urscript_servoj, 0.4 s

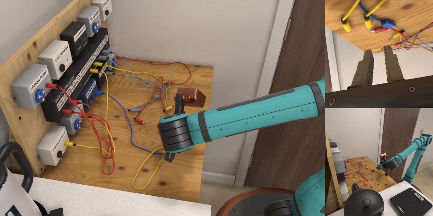R joints 13 -19 130 -55 80 110, 378 -258 77, -23 -77 -59, 96 -29 1, 19. Camera 555 428 738, -13 -75 -65, -98 18 -1
servoj([0.2285, -0.3330, 2.2730, -0.9530, 1.3981, 1.9167])
rq_move(212)

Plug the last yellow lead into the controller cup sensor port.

servoj([0.2644, -0.3076, 2.3363, -0.9629, 1.3559, 1.9880])
